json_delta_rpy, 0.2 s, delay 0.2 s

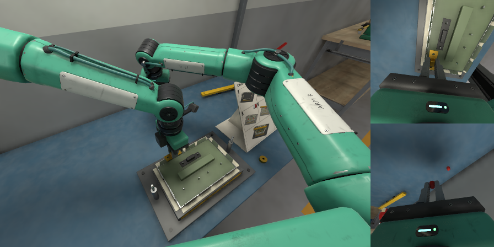R 734 -1 1016, 34 -8 -94, 25 97 1, 14. L 421 -23 976, 0 1 -100, -91 -41 -1, 13. Base. Head -10 45. Camera 137 -14 1399, 69 -12 -71, -17 -98 0

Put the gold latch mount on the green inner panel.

{"right": {"position": {"x": -10.1, "y": -28.5, "z": 34.1}, "grip": 0.00}, "left": {"position": {"x": -26.5, "y": -35.9, "z": -12.2}, "rotation": {"roll": -0.1, "pitch": 0.1, "yaw": -0.5}, "grip": 0.00}}
